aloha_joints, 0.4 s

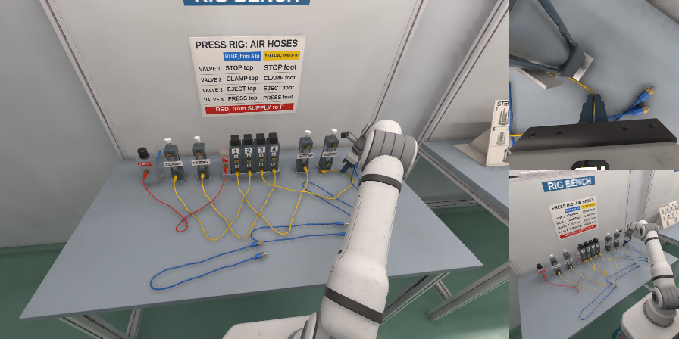R joints 32 56 60 16 61 -79, 696 -338 814, 20 16 -97, 64 -77 0, 3. Torso joints 390. Base. Head -6 40. Camera 8 142 1431, 76 -8 -64, -10 -99 0
[0.563, 0.970, 1.047, 0.282, 1.061, -1.387, 0.02, 0.390, 0.000, 0.000, 0.000, -0.103, 0.697]

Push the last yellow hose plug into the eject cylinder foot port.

[0.569, 0.938, 1.100, 0.287, 1.040, -1.401, 0.00, 0.390, 0.000, 0.000, 0.000, -0.102, 0.698]
